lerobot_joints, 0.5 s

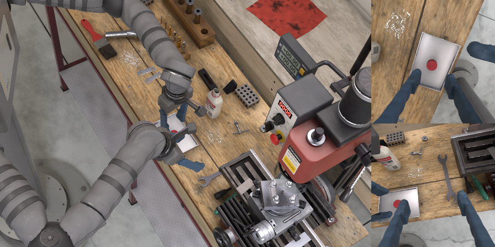R joints 86 56 -87 113 -130 70 -166, 606 -196 138, 51 28 -81, 48 -88 0, 94. L joints 81 3 -79 70 -142 119 154, 569 -63 88, 0 -1 -100, -78 -63 0, 48. Camera 454 -928 1543, 9 51 -86, 100 -5 8
{"right_j1.pos": 85.6, "right_j2.pos": 56.1, "right_j3.pos": -87.0, "right_j4.pos": 113.0, "right_j5.pos": -130.4, "right_j6.pos": 69.6, "right_j7.pos": -165.8, "right_grip.pos": 76, "left_j1.pos": 81.1, "left_j2.pos": 2.7, "left_j3.pos": -79.0, "left_j4.pos": 70.0, "left_j5.pos": -142.3, "left_j6.pos": 118.7, "left_j7.pos": 154.2, "left_grip.pos": 38}

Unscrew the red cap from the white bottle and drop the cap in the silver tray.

{"right_j1.pos": 85.6, "right_j2.pos": 56.0, "right_j3.pos": -87.0, "right_j4.pos": 112.9, "right_j5.pos": -130.5, "right_j6.pos": 69.6, "right_j7.pos": -165.8, "right_grip.pos": 76, "left_j1.pos": 84.5, "left_j2.pos": 3.9, "left_j3.pos": -77.8, "left_j4.pos": 73.3, "left_j5.pos": -141.9, "left_j6.pos": 123.9, "left_j7.pos": 153.6, "left_grip.pos": 38}
